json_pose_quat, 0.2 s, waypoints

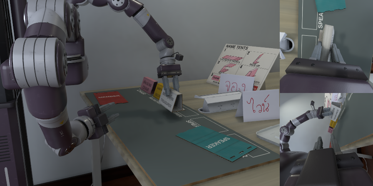R 205 -198 117, 77 64 7, 28 -24 -93, 30. L 508 -41 111, -2 -44 -90, -100 4 1, 33. Base. Camera 29 -977 400, 32 91 -27, 94 -33 0
{"right": {"position": [0.205, -0.198, 0.117], "rotation": [0.594, -0.661, 0.170, -0.426], "gripper": 0.030}, "left": {"position": [0.508, -0.041, 0.111], "rotation": [0.166, 0.676, -0.702, 0.154], "gripper": 0.033}, "base": [0.000, 0.000, 0.000]}

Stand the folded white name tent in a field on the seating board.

{"right": {"rotation": [0.594, -0.660, 0.170, -0.426]}, "left": {"position": [0.551, -0.027, 0.107], "rotation": [0.158, 0.696, -0.681, 0.162], "gripper": 0.031}}
